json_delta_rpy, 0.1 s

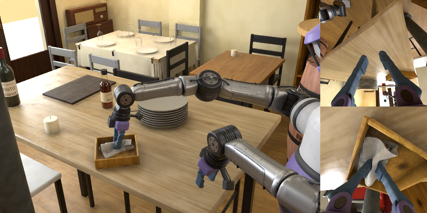R 723 -343 28, 21 -1 -98, -17 98 -5, 3. L 470 -21 69, 7 -42 -91, 91 40 -11, 30. Camera 738 739 711, -16 -88 -44, -98 19 -3

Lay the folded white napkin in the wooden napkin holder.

{"right": {"position": {"x": 0.1, "y": 1.1, "z": -0.5}, "rotation": {"roll": 0.0, "pitch": 0.0, "yaw": -0.5}, "grip": 0.02}}
